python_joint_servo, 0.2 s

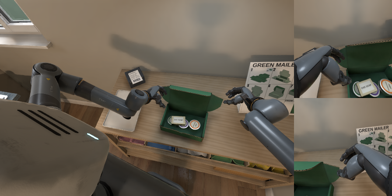R joints 30 71 -50 110 51 -28 77, 611 -197 995, 6 62 -78, 99 -15 -4, 29, tips 16 24 124, 26 69 125, 6 70 125, -13 40 66. L joints 65 71 -103 129 5 -55 143, 510 101 968, 17 -43 -89, -93 -38 1, 63, tips 16 -7 124, 27 -86 125, 6 -86 125, -13 -41 64. Torso joints 752. Base. Camera 112 -113 1649, 45 36 -82, 44 -89 -15
right.servo_j([0.520, 1.241, -0.878, 1.922, 0.894, -0.489, 1.347])
right.gripper.move(0.029)
right.move_thumb(0.016, 0.024, 0.124)
right.move_index(0.026, 0.069, 0.125)
right.move_middle(0.006, 0.070, 0.125)
right.move_ring(-0.013, 0.040, 0.066)
left.servo_j([1.130, 1.231, -1.796, 2.246, 0.094, -0.963, 2.504])
left.gripper.move(0.063)
left.move_thumb(0.016, -0.007, 0.124)
left.move_index(0.027, -0.086, 0.125)
left.move_middle(0.006, -0.086, 0.125)
left.move_ring(-0.013, -0.041, 0.064)
torso.move(0.752)
base.move(0.000, 0.000, 0.000)

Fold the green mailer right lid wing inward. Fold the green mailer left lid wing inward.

right.servo_j([0.504, 1.220, -0.873, 1.914, 0.851, -0.494, 1.375])
right.move_thumb(0.017, 0.024, 0.124)
right.move_index(0.025, 0.070, 0.125)
left.servo_j([1.089, 1.400, -1.744, 2.219, 0.045, -0.723, 2.534])
left.move_thumb(0.017, -0.007, 0.124)
left.move_index(0.028, -0.087, 0.125)
left.move_ring(-0.013, -0.040, 0.066)
torso.move(0.755)
